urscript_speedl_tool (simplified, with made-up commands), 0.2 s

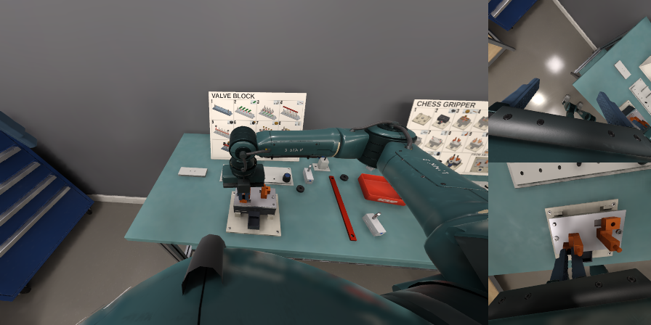R -2 438 290, 0 100 0, 100 0 4, 9. L -460 187 217, -13 97 22, 87 0 50, 110. Base. Head -10 45. Camera 1396, 0 71 71, 100 0 0

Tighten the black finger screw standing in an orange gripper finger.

right: speedl(in_tool([-0.001, -0.005, 0.000, 0.00, 0.00, 1.61]), a=5)
right: rq_move(255)
left: speedl(in_tool([0.000, 0.000, 0.000, 0.00, 0.00, 0.00]), a=5)
left: rq_move(0)
set_base([0.000, 0.000, 0.00])
set_head([0.00, 0.00])
